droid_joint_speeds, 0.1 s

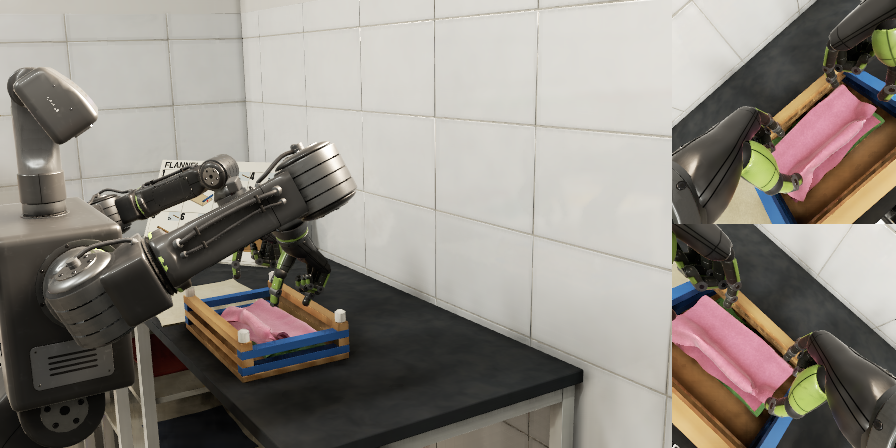R joints 115 13 -109 99 -87 57 -103, 446 66 112, -28 13 -95, 94 24 -24, 41, tips 15 8 124, 15 85 125, 7 44 74, -10 41 66, -21 39 60. L joints 75 60 -58 113 85 -86 39, 442 222 123, -28 -13 -95, -94 25 24, 41, tips 15 -9 124, 15 -85 125, 6 -44 74, -10 -40 66, -21 -39 59. Torso joints 306. Base. Camera -138 -1168 549, 47 85 -21, 87 -49 -3

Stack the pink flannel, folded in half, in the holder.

[0.20, -0.34, -0.22, 0.26, -0.56, 0.05, 0.91, 0.65, 0.000, -0.099, 0.000, 0.000, 0.084, 0.000, 0.000, 0.000, 0.000, 0.000, 0.000, 0.000, 0.000, 0.000, 0.000, -0.01, 0.21, 0.03, 0.22, -0.22, 0.04, 0.09, 0.68, 0.010, -0.091, 0.000, 0.010, 0.085, 0.001, 0.000, 0.000, -0.021, 0.000, 0.001, -0.010, -0.002, 0.002, -0.010, 0.002, 0.000, 0.000, 0.00]
